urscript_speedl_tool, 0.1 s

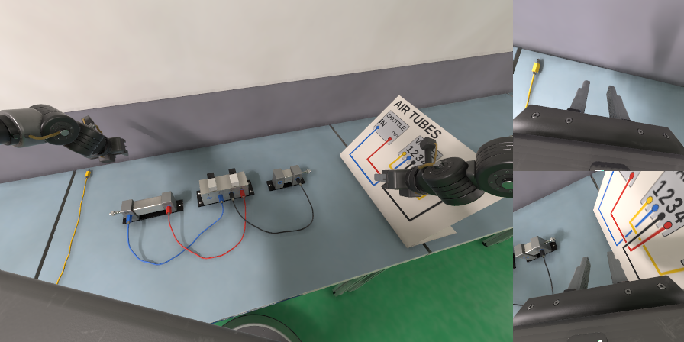R 379 494 398, -4 75 66, 100 0 6, 32. L -499 557 557, -15 82 55, 96 0 27, 32. Base. Head 12 50. Camera 671, 0 76 65, 100 0 0

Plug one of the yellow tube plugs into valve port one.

speedl(in_tool([0.000, 0.000, 0.000, 0.00, 0.00, 0.00]), a=5) # right
rq_move(180) # right
speedl(in_tool([0.030, -0.260, 0.043, 0.00, -0.03, 0.01]), a=5) # left
rq_move(180) # left
set_base([0.000, 0.000, 0.00])
set_head([0.00, 0.00])
